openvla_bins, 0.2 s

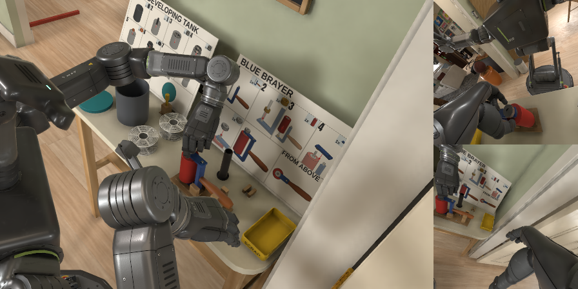R -39 162 645, -14 68 72, 89 -23 40, 96, tips 15 -12 123, 21 106 124, 4 106 125, -13 107 122, -28 104 102. L -66 9 1005, -15 68 72, 38 -63 68, 21, tips 15 -21 124, 15 -72 125, 6 -43 73, -10 -40 63, -21 -38 57. Base. Camera 887, 15 -68 -72

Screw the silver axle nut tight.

128 128 128 128 128 128 255 128 128 128 128 128 128 128 128 128 128 128 128 128 128 128 128 128 128 128 128 128 53 128 128 128 128 128 128 128 128 129 128 128 129 128 128 129 128 128 128
